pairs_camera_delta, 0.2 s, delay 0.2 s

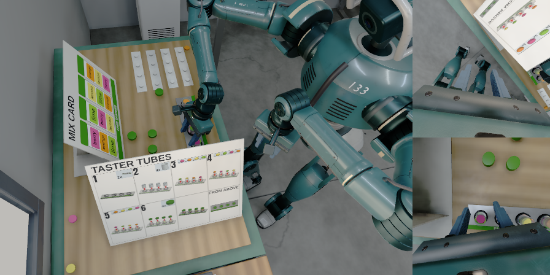R -63 -5 987, -37 59 72, -48 -78 39, 51. L 171 31 812, -9 50 86, -76 -60 26, 42. Base. Camera 945, 9 -50 -86

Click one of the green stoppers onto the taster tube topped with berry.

R: position x=-95 y=+10 z=-17 rotation rx=+9.0 ry=+6.5 rz=-13.1 | L: position x=-1 y=+0 z=+0 | base forward=+0 left=+0 turn_left=+0.0
